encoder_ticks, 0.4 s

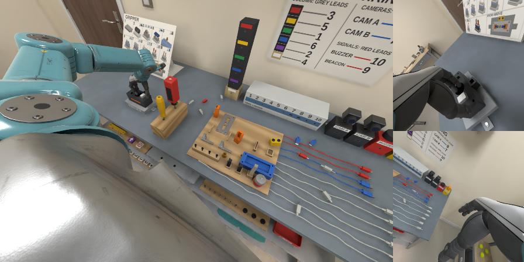R joints 109 93 -66 115 -88 91 -158, 369 -449 405, 0 0 -100, 100 0 0, 96, tips 15 -12 123, 21 106 124, 4 106 125. L joints 70 84 -90 81 55 -77 112, 340 681 83, -2 -2 -100, 23 -97 1, 49, tips 15 -16 124, 21 -82 125, 4 -78 125. Torso joints 381. Base. Head 45 52. Camera 98 53 570, 43 43 -79, 71 -71 0
3291,3107,1292,3359,1043,3082,255,96,15,-12,123,21,106,124,4,106,125,2840,3003,1023,2974,2671,1171,3323,49,15,-16,124,21,-82,125,4,-78,125,381,0,0,2048,2560,2642

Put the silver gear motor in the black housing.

3291,3107,1292,3359,1043,3082,255,96,15,-12,123,21,106,124,4,106,125,2843,3006,1025,2977,2671,1166,3320,51,16,-14,124,21,-80,125,4,-79,125,381,0,0,2048,2560,2642
